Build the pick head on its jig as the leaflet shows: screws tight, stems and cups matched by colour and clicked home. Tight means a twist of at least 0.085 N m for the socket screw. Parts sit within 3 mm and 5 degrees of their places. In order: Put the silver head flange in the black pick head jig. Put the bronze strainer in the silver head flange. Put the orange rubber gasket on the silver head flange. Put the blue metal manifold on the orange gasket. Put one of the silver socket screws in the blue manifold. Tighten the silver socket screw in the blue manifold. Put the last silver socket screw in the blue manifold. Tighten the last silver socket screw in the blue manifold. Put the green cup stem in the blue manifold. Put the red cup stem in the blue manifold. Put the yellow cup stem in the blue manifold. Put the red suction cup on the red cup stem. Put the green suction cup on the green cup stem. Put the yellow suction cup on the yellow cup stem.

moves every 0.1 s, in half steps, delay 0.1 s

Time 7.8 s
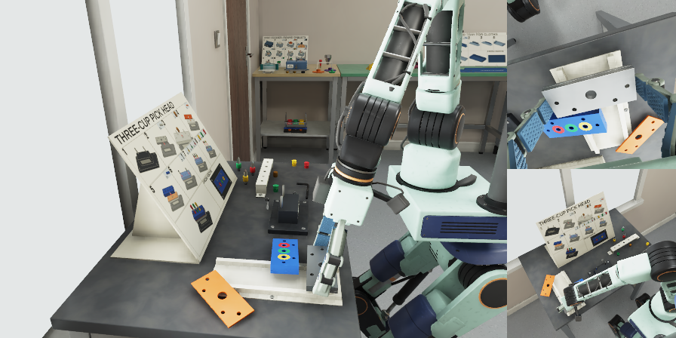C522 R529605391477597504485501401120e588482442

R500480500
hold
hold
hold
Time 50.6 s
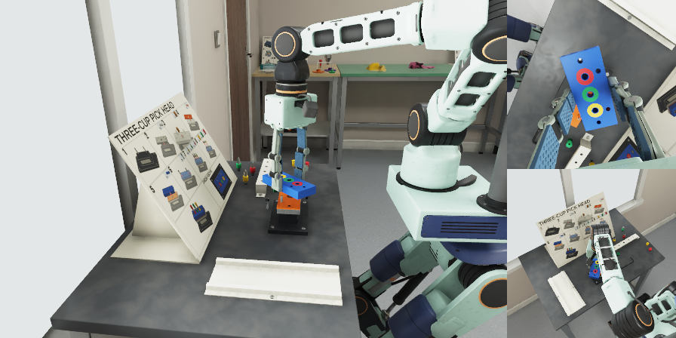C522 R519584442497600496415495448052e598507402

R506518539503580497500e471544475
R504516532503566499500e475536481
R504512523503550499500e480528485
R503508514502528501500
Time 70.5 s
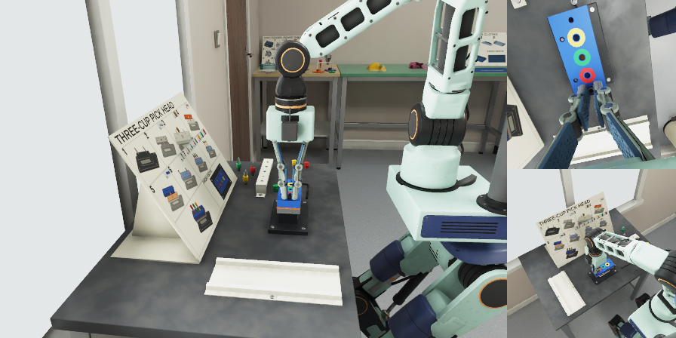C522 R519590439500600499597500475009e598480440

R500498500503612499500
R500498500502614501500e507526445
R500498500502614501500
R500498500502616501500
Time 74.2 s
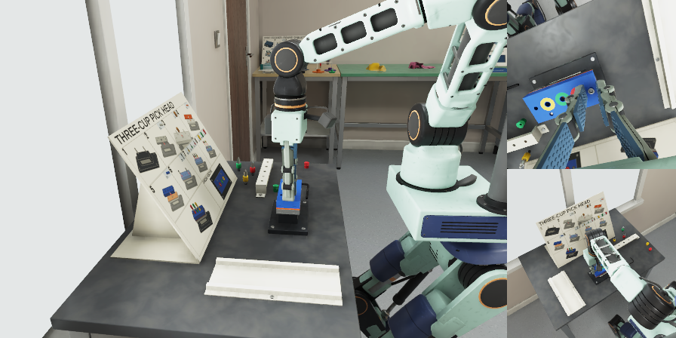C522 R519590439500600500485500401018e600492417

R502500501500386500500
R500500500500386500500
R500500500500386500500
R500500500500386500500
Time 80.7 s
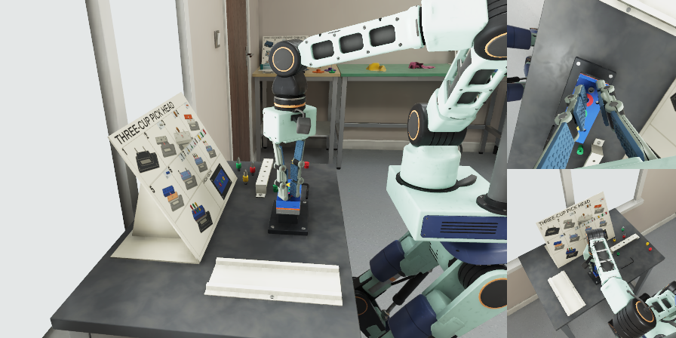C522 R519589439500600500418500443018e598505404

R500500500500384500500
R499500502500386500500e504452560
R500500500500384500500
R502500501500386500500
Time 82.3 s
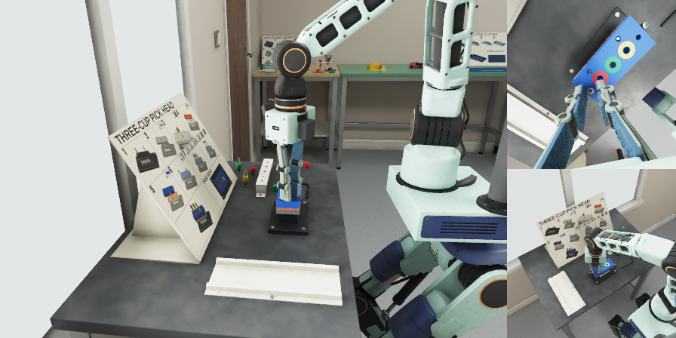C522 R519590439500600500560500580018e596478449

R501502498500406500500
R500502500500438500500e496496516
R502500501500456500482e495494524
R502500501498470499500
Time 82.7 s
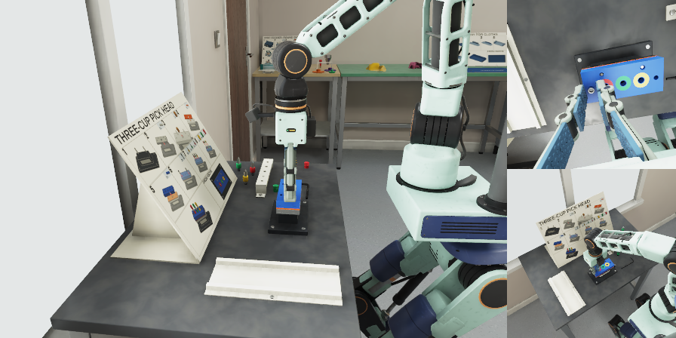C522 R519590439500600500503500600018e595477452

R500500500e497498512
R500500500500498500500
hold
R500500500500516500500
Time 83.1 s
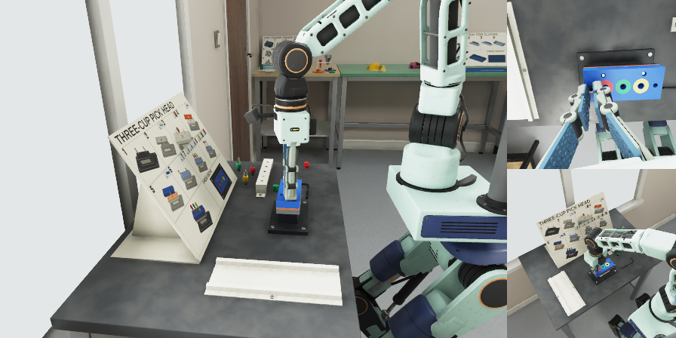C522 R520590439500600500493500600008e594477455

R500500500500542500500e506504481
R498500499500572500500
R498500499502598501500
R500500500502610501500
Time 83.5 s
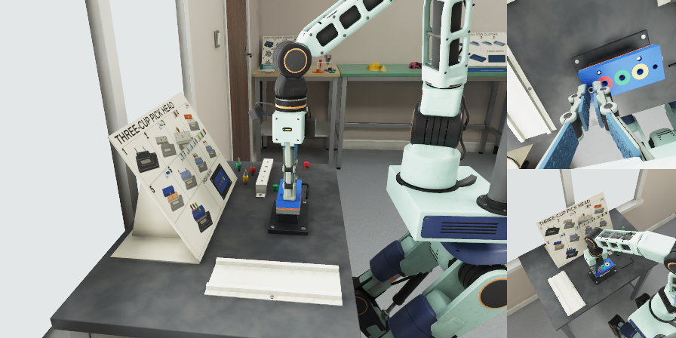C522 R520590439500600500533500594008e595477452

R499498502502614501500
R499498502502616501500
R499498502502614501500
R499498502502616501500e505508465
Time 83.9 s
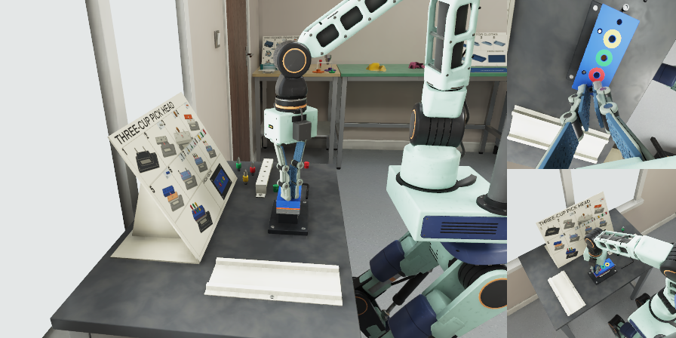C522 R519590439500600500593500537008e597478447

R499498502501616498500
R501498503501616498500
R501498503503616499500
R502498501502616501500
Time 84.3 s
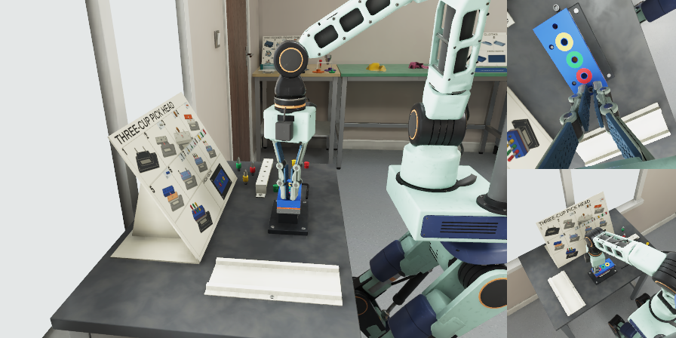C522 R519590439500600499589499454008e598481438

R502498501502616501500e509528441
R502498501503616499500
R502500501501616498500
R501500498503616499500
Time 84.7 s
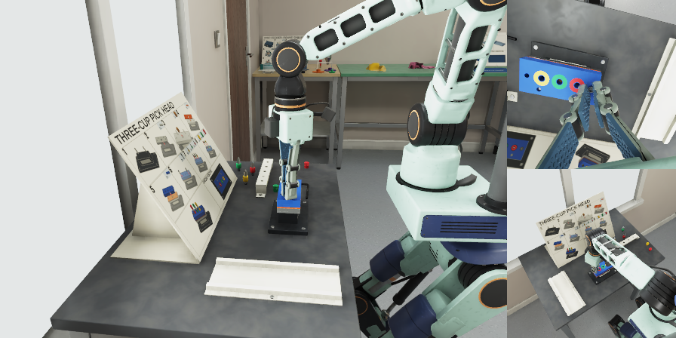C522 R519590439500600500522500402008e600487425

R501498498503616499500
R501498498500616500500
R501498496500614500500
R501498496500614500500
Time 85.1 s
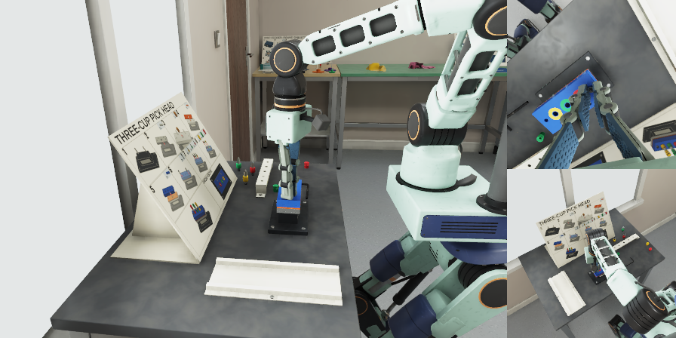C522 R519590439500600500439500420008e599497411

R500498496500614500500e491560447
R500498496500616500500
R498498495501614498500
R498496495500602500500e486554464
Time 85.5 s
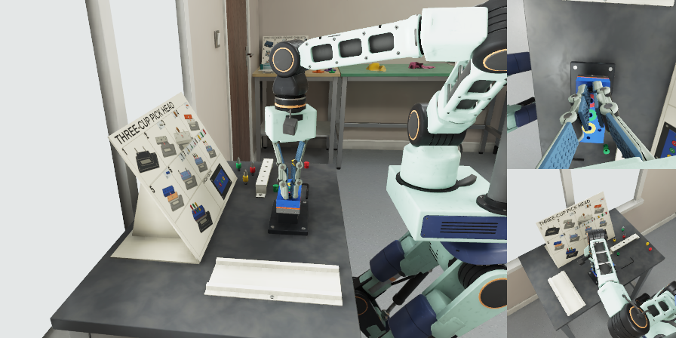C522 R519590440500600500400500494008e598509400

R498496495500582500500
R498498495500550500500
R498498495499520502500
hold
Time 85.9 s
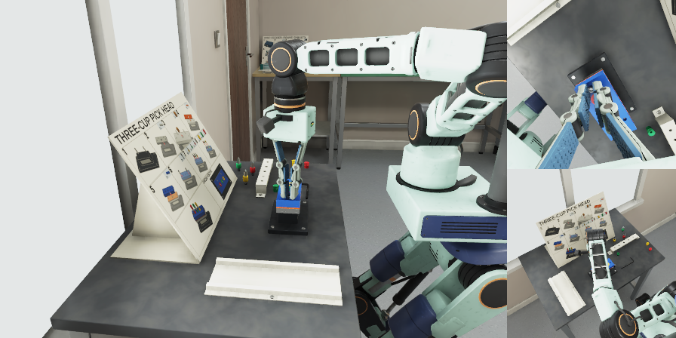C522 R519589439501600500410501544008e595518394

hold
R498498495498498499514
R498498495498498499510
hold
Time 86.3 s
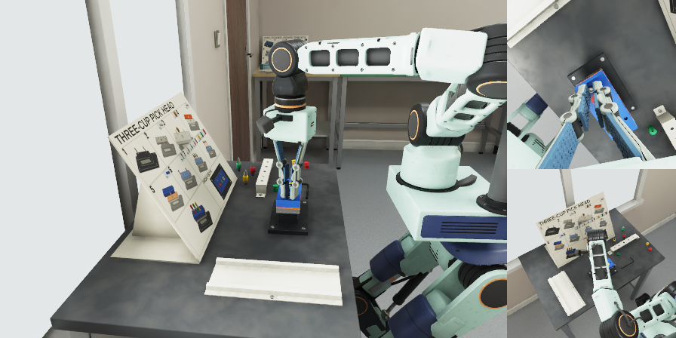C522 R519589439500600500410500544011e595519394

R500500500500500500500
hold
hold
R501500503500494500500
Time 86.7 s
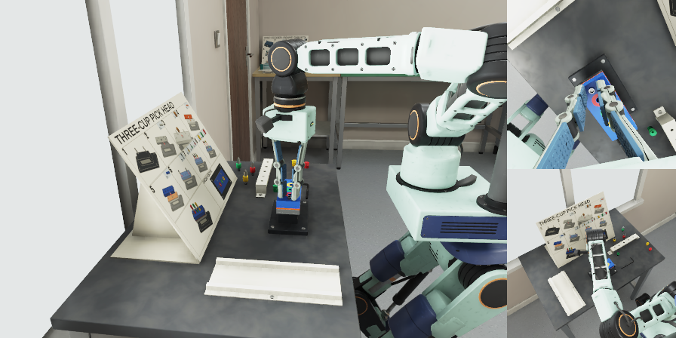C522 R519589439500600500410500544018e595519394

R501500503500470500500
R500500500500442500500
R501500498500414500500e512460524
R500500500500396500500
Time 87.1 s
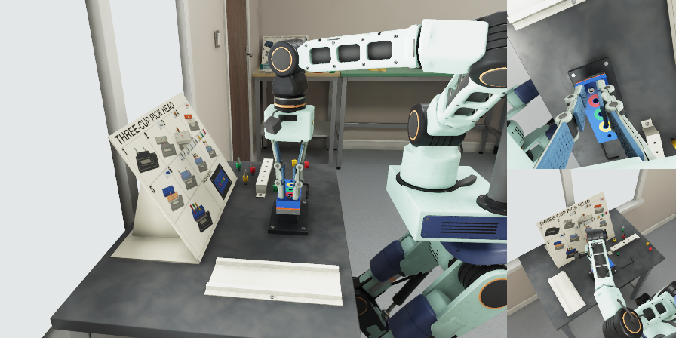C522 R519589439500600500401500515018e596515396

R502500501500388500500e514446540
R502500501498384499500
R500500500500384500500
R500500500500384500500e509446553
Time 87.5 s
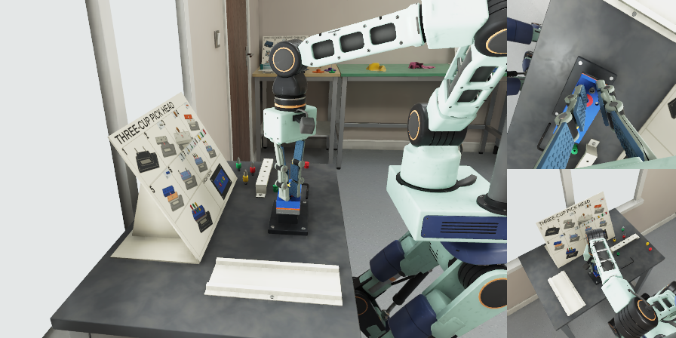C522 R519589439500600500423500437018e599503405

R500500500500384500500
R500500500498386499500
R500500500498386499500
R500500500499386502500e500460565
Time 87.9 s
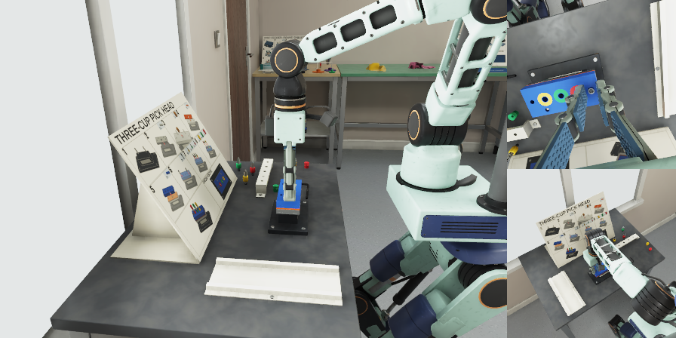C522 R519590439501600500499500400018e600491418

R500500500499384502500
R500500500500386500500
R499500502500388500500
R500500500500386500500
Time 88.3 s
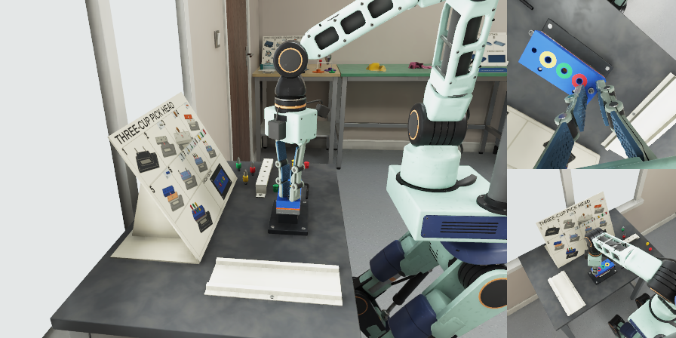C522 R519590439500600500575500434018e599483432

R502500501500384500500
R500500500500384500500
R500500500500386500500
R500500500498386499500
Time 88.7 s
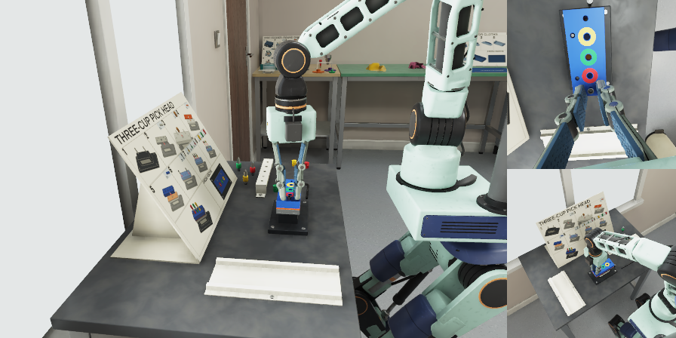C522 R519590439500600500599500515018e597479444

R500500500498386499500
R500500500500388500500
R500500500500386500500
R502502501500390500500e495496522
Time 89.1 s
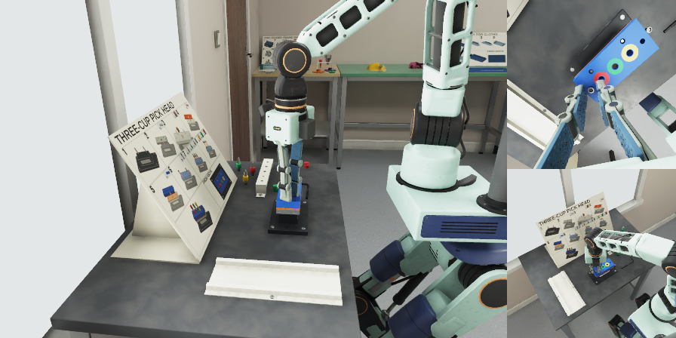C522 R519590439500600500553500585018e596478449

R500502500498420499500
R500500500498448499500
R500500500500460500482e496498520
R502500501500476500500
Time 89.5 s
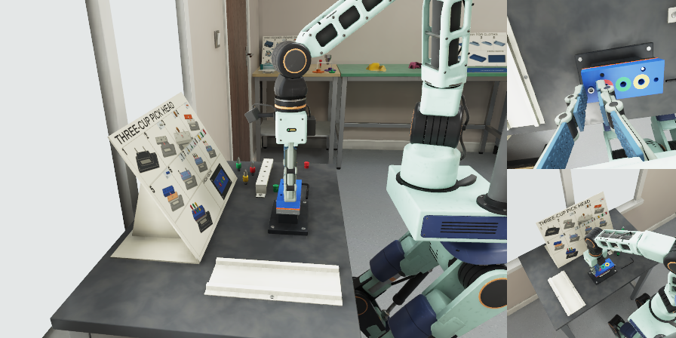C522 R519590439500600500500500600018e595477452

hold
R501500498
hold
hold
